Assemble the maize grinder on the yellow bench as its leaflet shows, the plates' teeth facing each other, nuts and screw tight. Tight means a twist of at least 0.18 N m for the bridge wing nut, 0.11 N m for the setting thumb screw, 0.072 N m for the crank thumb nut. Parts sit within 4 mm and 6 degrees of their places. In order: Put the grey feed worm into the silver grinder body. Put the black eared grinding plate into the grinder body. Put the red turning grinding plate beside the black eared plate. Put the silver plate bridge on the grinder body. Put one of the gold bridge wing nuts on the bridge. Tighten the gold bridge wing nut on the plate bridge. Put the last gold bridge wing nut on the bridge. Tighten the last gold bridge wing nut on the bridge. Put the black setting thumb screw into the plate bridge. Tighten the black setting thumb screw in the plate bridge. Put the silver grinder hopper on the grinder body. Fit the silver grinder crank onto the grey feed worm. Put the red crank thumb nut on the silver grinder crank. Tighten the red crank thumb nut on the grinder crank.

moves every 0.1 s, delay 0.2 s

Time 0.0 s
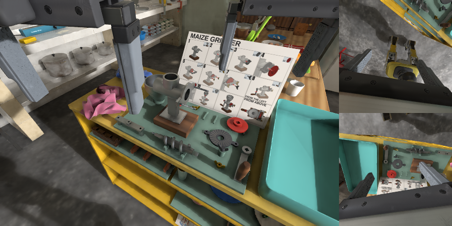C542 R538531309500600500402500518110e595506276 L477527283500600500598500481110e414503300

hold
B499500503
B498500512
B495500525
R499500500 B493500538
B490500549
R499500500 L499500499 B488499558
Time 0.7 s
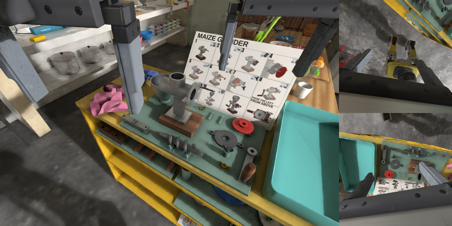C542 R538531309500600500402500518110e596506275 L477527283500600500598500481110e415503302

B487499566
B486499572
R499500500 B485499576
L499500500 B485499577
B485499577
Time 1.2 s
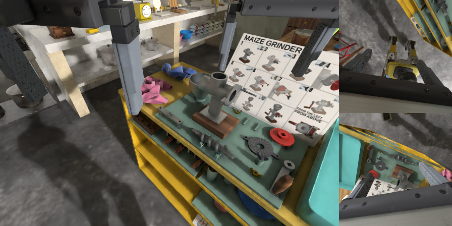C542 R538531309500600500402500518110e597506274 L477527282500600500598500481110e417503303

B486499574
B486499570
B488499563
B489499555
R501500500 B491500544
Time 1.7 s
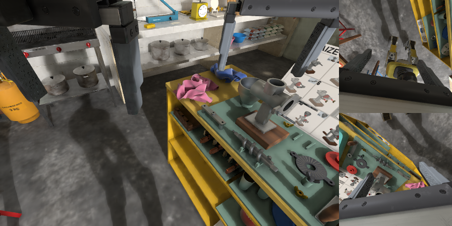C542 R538531309500600500402500518110e597506275 L476527282500600500598500481110e416503303

B494500533
R501500500 L501500500 B496500521
B499500510
R502500500 L502500501 B508500505
B521500510
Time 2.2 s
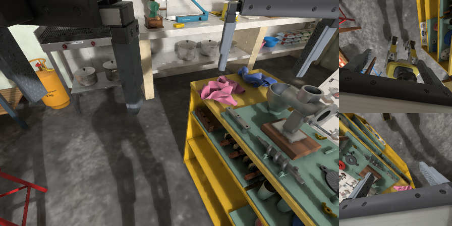C542 R538531309500600500402500518110e595506276 L477527282500600500598500481110e414503301

B536500519
B548501526
R499501502 B557502529
L499500501 B560502531
L499500500 B558502531
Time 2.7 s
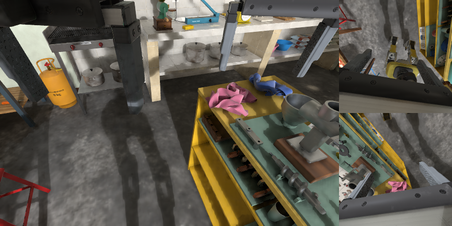C542 R539531309500600500402500518110e595506272 L477527283500600500598500481110e415503298

B553501528
B543501523
B531501517
R500499498 B516500509
B504500499
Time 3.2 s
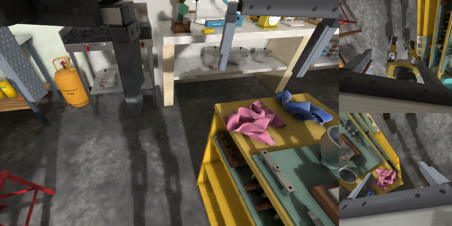C542 R538531309500600500402500518110e595506274 L477527282500600499598500481110e414503299

L501499498 B498500488
B499500477
R501500501 B501500466
B502500455
L501500500 B502500445
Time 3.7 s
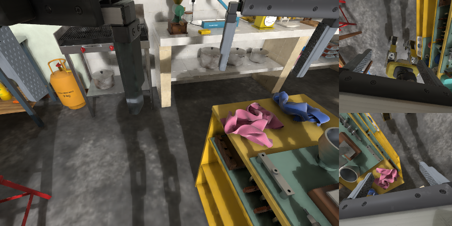C542 R538531309500600500402500518110e595506278 L477527283500600500598500481110e413503300

R501500499 B501500437
B501500431
B502500426
R500500499 B502500423
B502500421
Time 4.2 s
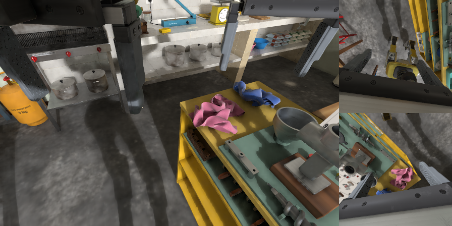C542 R539531309500600500402500518110e596506276 L477527283500600500598500481110e414503300

B502500421
B502500423
B501500426
B501499432
B501499439
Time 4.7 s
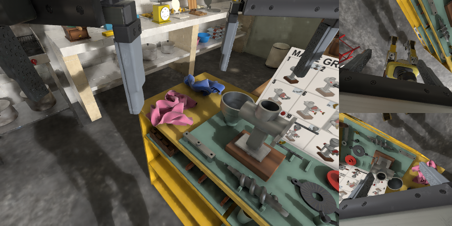C542 R539531308500600500402500518110e594506279 L477527283500600500598500481110e412503298

B501500447
B501501457
B501500467
R499500501 B500500479
B500500490
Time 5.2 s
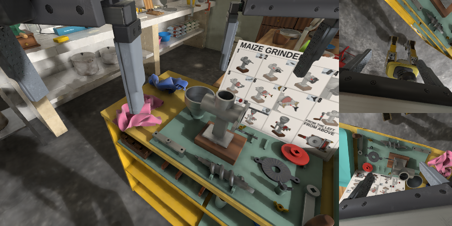C542 R539531309500600500402500518110e595506277 L477527283500600500598500481110e413503299

R499500500 L499500500
R498500500
hold
hold
R499506500502512499488e503489493
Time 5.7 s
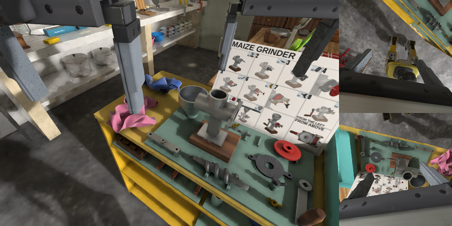C542 R538531309500600500402500518110e595506276 L477527283500600500598500481110e414503300

R497514501504524498469e504478487
R493526501506530498500e502478487
R490537500506533498481e499489495
R489549499507536499500e498502503
R488557497508537500496e496510508
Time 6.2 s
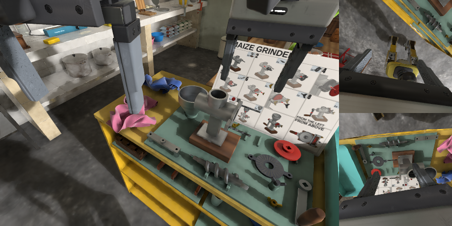C542 R536539309504600506414501551064e596499273 L477527283500600500598500481110e414503301

R490559494509537500500e496511509
R493556492510537501500
R497553490510536502500
R501551488511536503500
R504547487512536503500
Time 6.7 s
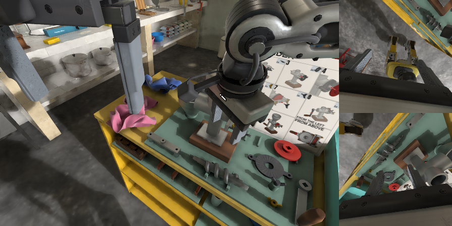C542 R532569306512598516465489593056e594503276 L477527283500600500598500481110e414503300

R506542485512536504500
R510537486513535505500
R513532487514534505500
R512525491512529505500
R509517495510522504500
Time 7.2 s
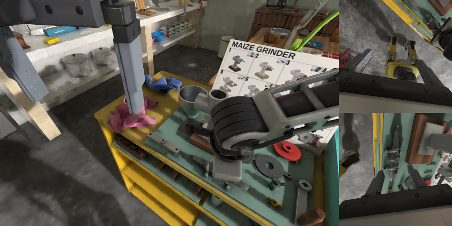C542 R535592299520594528528467590056e591513281 L477527283500600500598500481110e414503300

R505509498506513502500
hold
R500500500
hold
R501501501
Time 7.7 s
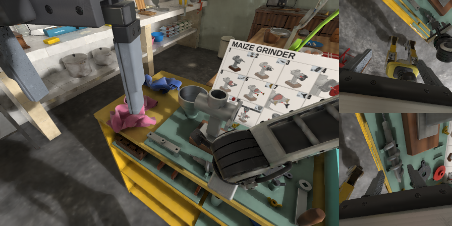C542 R538599297524591533553459574056e591519283 L477527283500600500598500481110e414503300

R503509504
R505517507e503507500
R505518507e500507501
R504515507
R503513505500499501500
R503512504
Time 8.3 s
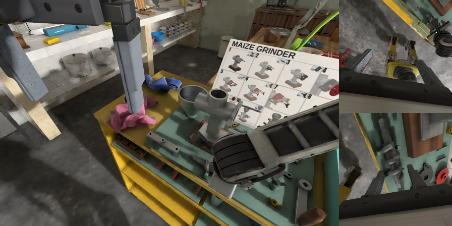C542 R540605300524591533553459575056e591522283 L477527283500600500598500481110e414503300

R503507503
hold
hold
R500500500500500500460
R500500500500500500460
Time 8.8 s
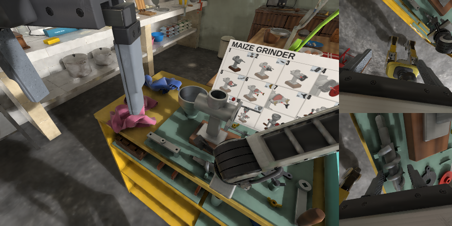C542 R541609301523592533552460575056e592525283 L477527283500600500598500481110e414503301

R500500500500500500460
R500500500500500500490
R500500500500500500490
R500500500500500500490
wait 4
R500491500
R500483500
R501478500
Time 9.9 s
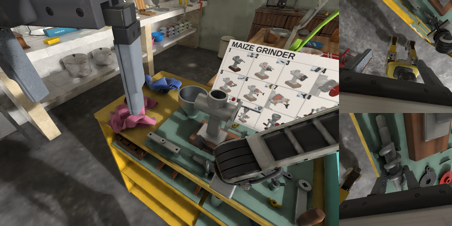C542 R541609301523592533552460575039e592525283 L477527283500600500598500481110e414503300

R502479498
R506481498500501499500
R512485497499501497500
R523483497498501496500
R535478496498501496500e526482476
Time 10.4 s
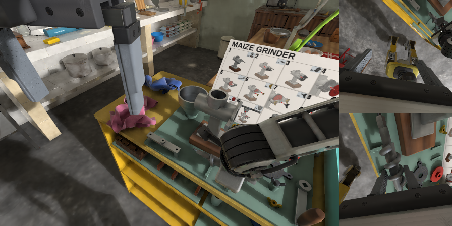C542 R543599301524591532552460575039e595519280 L477527283500600500598500481110e414503300

R546473498498501497500e536480463
R552470503499501497500e539483455
R548471509500501499500e535489454
R539474514502500501500e528495459
R526480516503499502500e518499471
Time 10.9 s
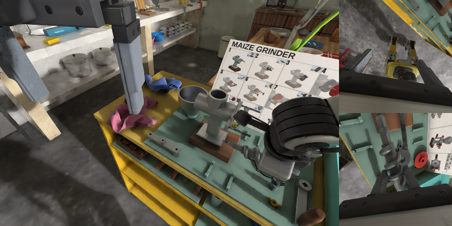C542 R565587300530591529551459576039e610511265 L477527283500600500598500481110e414503300

R515485516503499502500e509499484
R506489514503500502500
R500491513503500502500
R495494512
R489497512502500501500
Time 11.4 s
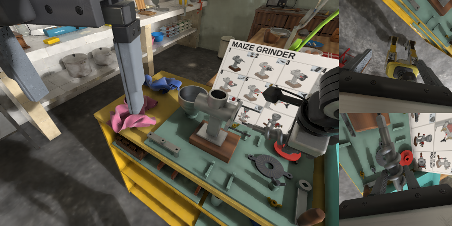C542 R575578308526591532552458574039e619509252 L477527283500600500598500481110e414503300

R482498515
R476498517
R477498515
R482499511
R490498506
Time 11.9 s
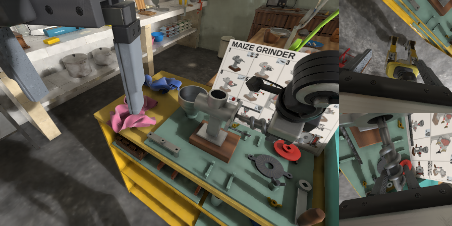C542 R567578316526590534553457574039e613508260 L477527283500600500598500481110e414503300

hold
hold
hold
R499499501
R497499503
R496499504500499501500
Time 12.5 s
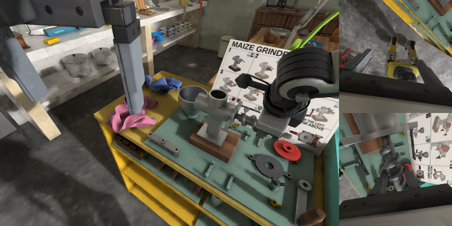C542 R563577318525590534553457574039e609508264 L477527283500600500598500481110e414503300

R496499504
R495499504
R492499504501500500500e492496506
R492498505
R492498505
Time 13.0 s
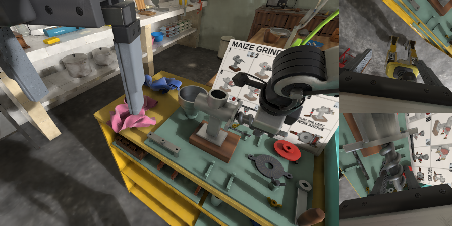C542 R562578321524591534552458574039e608508266 L477527283500600500598500481110e414503300

R495498503
hold
hold
hold
R494498504
R488498509
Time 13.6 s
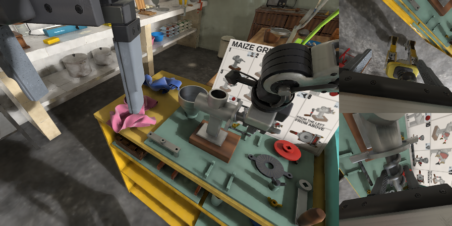C542 R559577322525590535552457574039e605507269 L477527283500600500598500481110e414503300

R486498510
R487498509
R490498507
R492498505
R496498503
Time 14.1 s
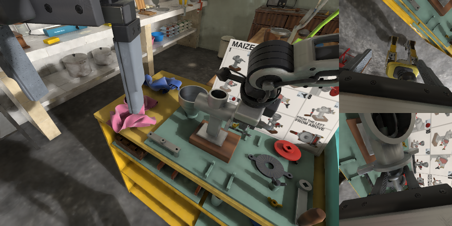C542 R554578326525591534552458574039e600507273 L477527283500600500598500481110e414503300

hold
hold
R500499500500500500517
hold
hold
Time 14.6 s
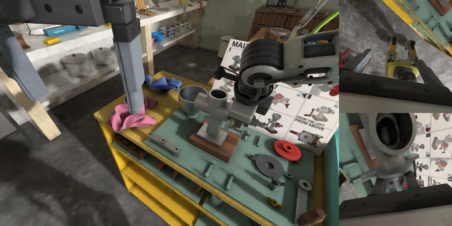C542 R552578328525591535552458574039e598507274 L477527283500600500598500481110e414503300

hold
hold
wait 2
R510501492
R520501485
R524500483
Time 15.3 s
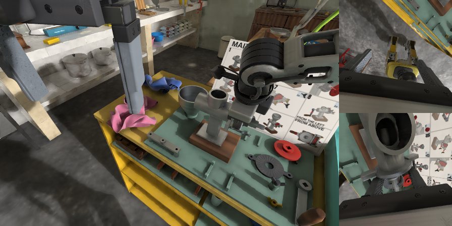C542 R552577328525591535552458574056e598507274 L477527283500600500598500481110e414503300

R523500484500500500488
R519500486
R515500489500500500488e512499486
R514500491e510498487
R513500491
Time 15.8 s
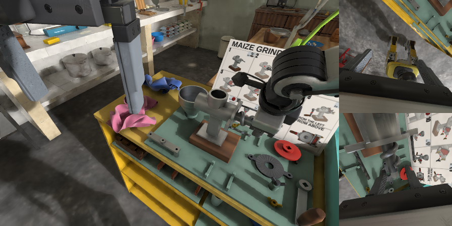C542 R563577320524591535552458574044e609508265 L477527283500600500598500481110e414503300

R508500494
hold
R500500500
R500500500500500499474
hold
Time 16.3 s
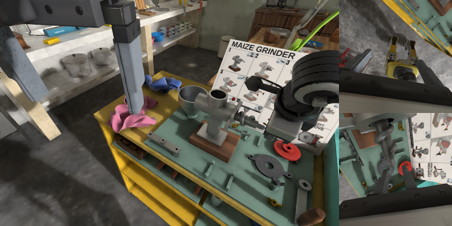C542 R567578316524591535552457574032e613508260 L477527283500600500598500481110e414503301

R500500500500500500500
hold
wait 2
R499500501
R493500505
R487501509
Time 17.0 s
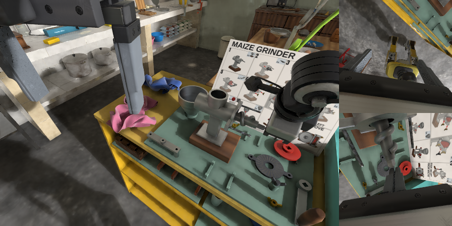C542 R568578316525590535552457574002e613508260 L477527283500600500598500481110e414503300

R485501510
R485500510
R487500508
R489500507
R490500506
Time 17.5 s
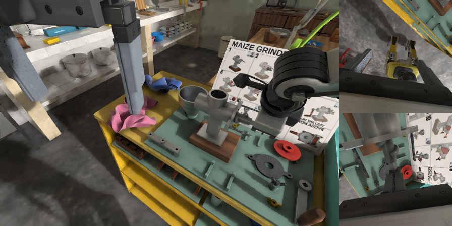C542 R562578320525590535552457574002e608507266 L477527283500600500598500481110e414503300

R490500507
R491500506
R491500506
R494500504
hold
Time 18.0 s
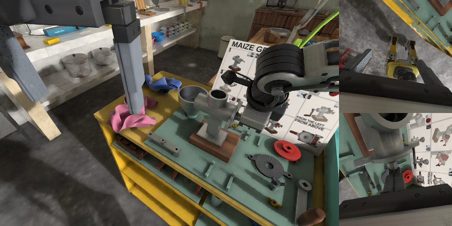C542 R557578324525590535552457574002e603507271 L477527283500600500598500481110e414503300

hold
R509495493
R518492487
R520492486500502501500
R516495489499503502527e513497484
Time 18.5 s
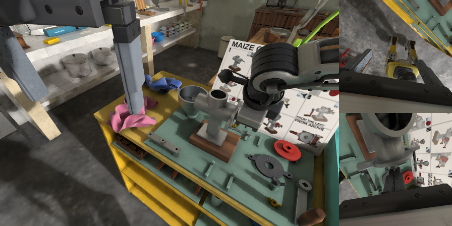C542 R556577324525590535552457574002e603507270 L477527283500600500598500481110e414503300

R512500492498505504500
R510505493497508507540
R512512492495512510529
R516518491493516511536
R520528489491520513500
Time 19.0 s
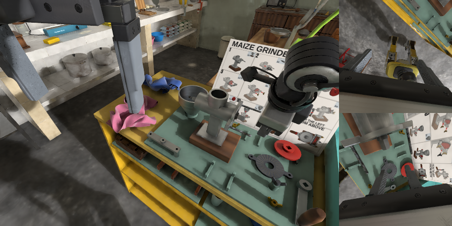C542 R564576318521593531560462571051e611507262 L477527283500600500598500481110e414503300

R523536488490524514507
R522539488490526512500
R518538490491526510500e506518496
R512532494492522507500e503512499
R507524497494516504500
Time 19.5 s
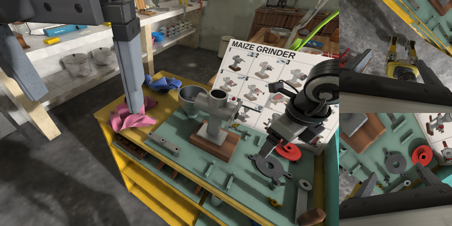C542 R575591312507599510589489545094e618517256 L477526283500600500598500481110e414503300

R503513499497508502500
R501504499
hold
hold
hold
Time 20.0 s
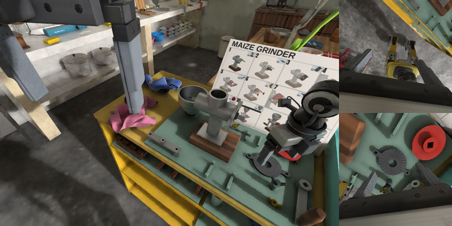C542 R578602310500600500598500522094e619522256 L477527283500600500598500481110e414503300

R505500499502515499500
R511500497505530498500
R514500497507539498500
R513499499508543499500
R506498502506545501500e501498497
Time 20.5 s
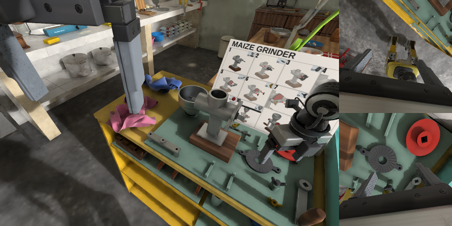C542 R581602310502600503600498501094e620522254 L477527283500600500598500481110e414503300

R496497504503546503500
R488497507501546504500
R482498508499545505500
R480498508497542506500
R480498508496538505500e487498520
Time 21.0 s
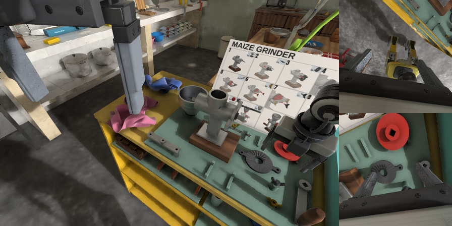C542 R582601311506600508568502427094e621522253 L477527283500600500598500481110e414503300

R483501507496529504500
R487503505497520503500
R493503502498510502500
R498501501500503500500
hold
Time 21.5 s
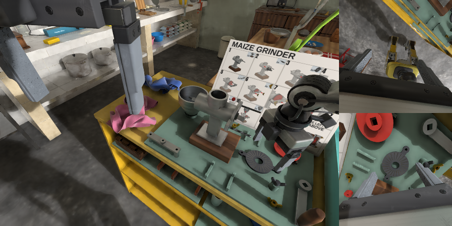C542 R573601314501600501517500401094e615523262 L477527283500600500598500481110e414503300

hold
R501510500
R501520500
R500523500
R499518500
